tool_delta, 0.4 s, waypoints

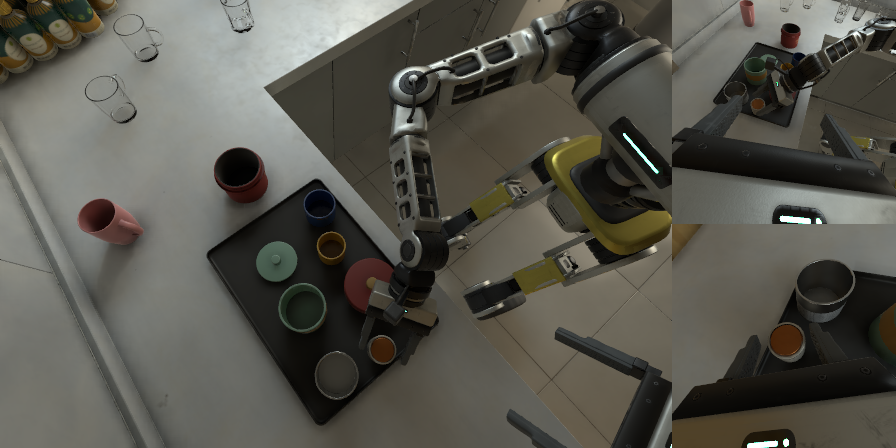R 86 648 -2, -25 66 -71, -94 0 34, 69. L 243 427 -33, -64 55 53, 67 7 74, 110. Camera 1505, 0 94 35, 100 1 0

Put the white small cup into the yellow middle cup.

R504500496500500500470 L500500500
